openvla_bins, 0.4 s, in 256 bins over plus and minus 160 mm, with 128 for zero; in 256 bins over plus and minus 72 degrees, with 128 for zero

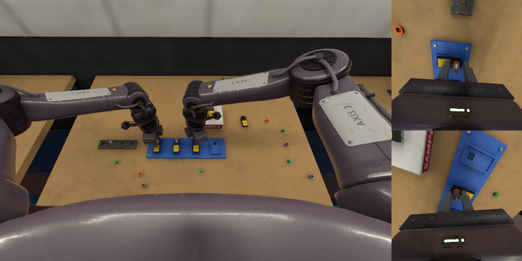R 2 42 718, 0 50 86, 44 77 -45, 23. L -182 47 729, 0 50 86, 0 -86 50, 32. Base. Head 0 60. Camera 702, 0 -50 -86

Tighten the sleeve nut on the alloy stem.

128 128 128 128 85 54 54 91 125 121 128 128 128 74 128 128 128 128 128
